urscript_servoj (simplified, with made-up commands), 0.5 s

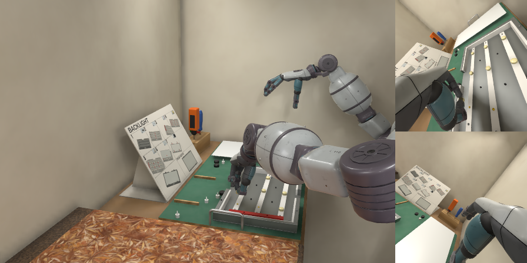R joints 17 31 29 124 46 -82 -6, 585 -481 275, 38 3 -93, 92 8 38, 119, tips 21 -14 152, 30 130 154, 6 130 155. L joints 70 48 -79 107 54 -48 2, 664 101 63, 18 11 -98, -53 85 0, 1, tips 24 -43 133, 27 -72 136, 9 -55 79. Torso joints 554. Base. Camera 444 1195 599, 30 -91 -28, -95 -31 -1
right: servoj([0.3045, 0.5410, 0.5054, 2.1698, 0.8041, -1.4299, -0.1107])
right: rq_move(0)
right: set_thumb([0.021, -0.014, 0.152])
right: set_index([0.030, 0.130, 0.154])
right: set_middle([0.006, 0.130, 0.155])
left: servoj([1.2282, 0.8297, -1.3799, 1.8647, 0.9462, -0.8381, 0.0333])
left: rq_move(254)
left: set_thumb([0.024, -0.043, 0.133])
left: set_index([0.027, -0.072, 0.136])
left: set_middle([0.009, -0.055, 0.079])
set_torso([0.554])
set_base([0.000, 0.000, 0.0000])

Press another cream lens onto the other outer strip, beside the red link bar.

right: servoj([0.3049, 0.5417, 0.5043, 2.1713, 0.8023, -1.4315, -0.1091])
right: set_thumb([0.021, -0.013, 0.152])
left: servoj([1.2225, 0.8437, -1.3896, 1.8435, 0.9894, -0.7986, -0.0428])
left: rq_move(255)
left: set_thumb([0.024, -0.046, 0.132])
left: set_index([0.027, -0.069, 0.135])
left: set_middle([0.009, -0.055, 0.080])
set_base([0.000, 0.000, -0.0001])
